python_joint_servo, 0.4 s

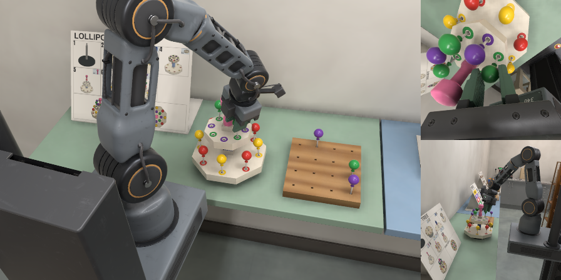R joints 30 8 131 26 42 -10, 373 -120 196, 17 24 -96, -61 -74 -29, 26. Torso joints 536. Base. Camera -426 -391 894, 68 30 -67, 35 -94 -6
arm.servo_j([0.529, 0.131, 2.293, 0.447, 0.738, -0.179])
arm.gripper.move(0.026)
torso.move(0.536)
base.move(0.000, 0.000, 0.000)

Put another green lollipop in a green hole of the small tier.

arm.gripper.move(0.041)
